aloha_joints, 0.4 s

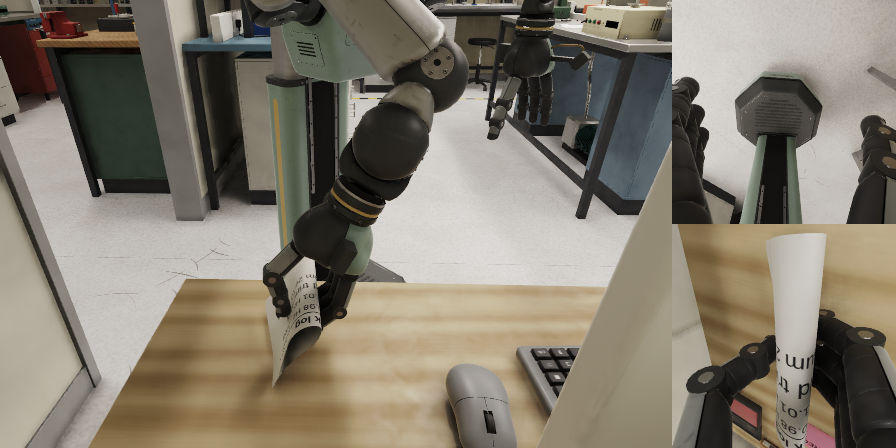R joints -64 145 20 79 -69 22 65, 503 -542 803, -27 -39 -88, 49 73 -48, 2, tips 0 -9 143, 23 10 145, 0 10 145, -23 10 145. L joints 119 10 -109 100 -72 25 -90, 485 -2 923, 0 0 -100, 0 -100 0, 126, tips 0 76 145, 23 -74 147, 0 -74 147, -23 -74 147. Torso joints 623. Camera 841 -778 1149, -64 59 -49, 68 74 -1
[2.069, 0.167, -1.901, 1.744, -1.248, 0.441, -1.574, 1.00, 0.000, 0.076, 0.145, 0.023, -0.074, 0.147, 0.000, -0.074, 0.147, -0.023, -0.074, 0.147, -1.111, 2.538, 0.344, 1.374, -1.203, 0.381, 1.143, 0.02, 0.000, -0.009, 0.143, 0.023, 0.010, 0.145, 0.000, 0.010, 0.145, -0.023, 0.010, 0.145, 0.623]

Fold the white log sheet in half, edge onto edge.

[2.069, 0.167, -1.900, 1.744, -1.248, 0.440, -1.573, 1.00, 0.000, 0.076, 0.145, 0.023, -0.074, 0.147, 0.000, -0.074, 0.147, -0.023, -0.074, 0.147, -1.076, 2.402, 0.383, 1.428, -1.082, 0.350, 1.136, 0.03, 0.000, -0.011, 0.144, 0.023, 0.011, 0.146, 0.000, 0.010, 0.146, -0.023, 0.010, 0.146, 0.623]
